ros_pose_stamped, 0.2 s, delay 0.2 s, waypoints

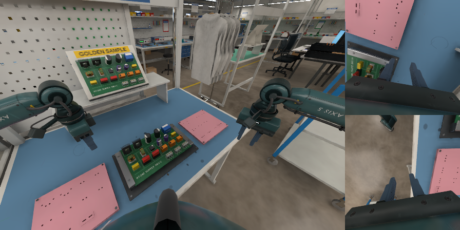R 400 -301 121, -1 0 -100, 67 74 -1, 35. L 400 300 123, 0 0 -100, 73 68 0, 40. Base. Camera 115 -3 480, 78 -2 -63, -3 -100 0
right_pose: {position: {x: 0.3998, y: -0.3012, z: 0.1207}, orientation: {x: -0.358, y: -0.934, z: 0.004, w: 0.004}}
right_gripper: {position: 0.0351}
left_pose: {position: {x: 0.3998, y: 0.3000, z: 0.1226}, orientation: {x: 0.401, y: 0.916, z: 0.000, w: 0.002}}
left_gripper: {position: 0.0401}
base: {forward: 0.0000, left: 0.0000, turn_left: 0.000}

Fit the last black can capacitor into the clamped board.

finished: true
